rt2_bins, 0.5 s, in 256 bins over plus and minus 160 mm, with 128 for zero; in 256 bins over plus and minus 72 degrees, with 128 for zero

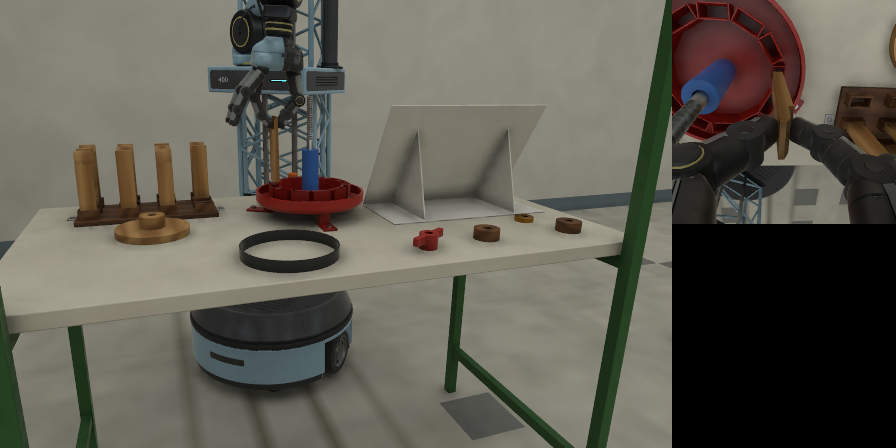R 535 348 970, 4 -5 -100, 70 -71 7, 3, tips 0 -15 175, 30 95 176, 0 11 178, -30 94 176. Base. Camera 1555 971 1063, -87 -40 -28, -42 91 2

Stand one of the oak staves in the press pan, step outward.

0 130 130 121 127 127 128 255 128 128 128 128 128 128 128 128 128 128 128 128 128 128 128
